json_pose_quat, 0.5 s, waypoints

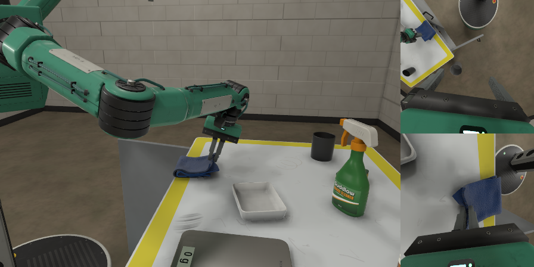R 524 -485 396, -20 19 -96, -70 66 27, 7. L 576 -62 900, 0 0 -100, 0 100 0, 110. Camera 1 -1155 763, 55 77 -32, 82 -58 0
{"right": {"position": [0.524, -0.485, 0.396], "rotation": [0.055, 0.394, -0.908, -0.128], "gripper": 0.007}, "left": {"position": [0.576, -0.062, 0.900], "rotation": [0.001, 0.000, -1.000, -0.001], "gripper": 0.110}}

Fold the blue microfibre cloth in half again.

{"right": {"position": [0.503, -0.466, 0.441], "rotation": [0.057, 0.394, -0.909, -0.126], "gripper": 0.008}, "left": {"position": [0.575, -0.061, 0.900], "rotation": [0.000, 0.001, -1.000, 0.000]}}
